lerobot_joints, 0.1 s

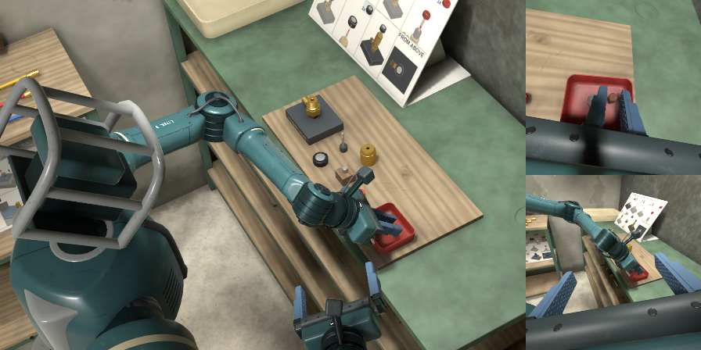R joints 21 29 15 129 -79 85 -42, 379 -160 1111, 29 94 -20, 93 -22 30, 110. L joints 72 25 -86 100 -153 77 80, 577 55 904, 74 -2 -67, -2 -100 1, 18. Torso joints 367. Base. Camera 131 -912 2277, 14 65 -75, 94 -33 -11
{"right_j1.pos": 20.5, "right_j2.pos": 29.2, "right_j3.pos": 15.1, "right_j4.pos": 129.4, "right_j5.pos": -78.8, "right_j6.pos": 84.9, "right_j7.pos": -42.3, "right_grip.pos": 100, "left_j1.pos": 72.4, "left_j2.pos": 25.3, "left_j3.pos": -86.4, "left_j4.pos": 100.4, "left_j5.pos": -152.9, "left_j6.pos": 76.9, "left_j7.pos": 79.9, "left_grip.pos": 17, "t1.pos": 366.8, "forward.pos": 0.0, "left.pos": 0.0, "turn_left.pos": 0.0}

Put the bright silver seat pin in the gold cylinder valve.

{"right_j1.pos": 20.3, "right_j2.pos": 29.1, "right_j3.pos": 15.1, "right_j4.pos": 129.5, "right_j5.pos": -78.8, "right_j6.pos": 84.9, "right_j7.pos": -42.5, "right_grip.pos": 100, "left_j1.pos": 74.2, "left_j2.pos": 26.6, "left_j3.pos": -86.5, "left_j4.pos": 102.3, "left_j5.pos": -151.1, "left_j6.pos": 77.7, "left_j7.pos": 79.9, "left_grip.pos": 28, "t1.pos": 368.0, "forward.pos": 0.0, "left.pos": 0.0, "turn_left.pos": 0.0}
